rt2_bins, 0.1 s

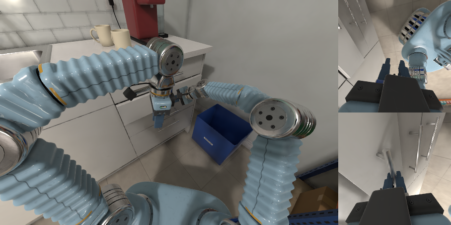R 618 86 656, 29 73 -61, -46 -46 -76, 12. L 319 103 781, -6 13 -99, -91 -41 0, 26. Camera 53 14 1091, 71 12 -69, 17 -99 0

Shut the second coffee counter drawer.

0 131 131 128 128 128 128 255 128 128 128 128 128 128 185
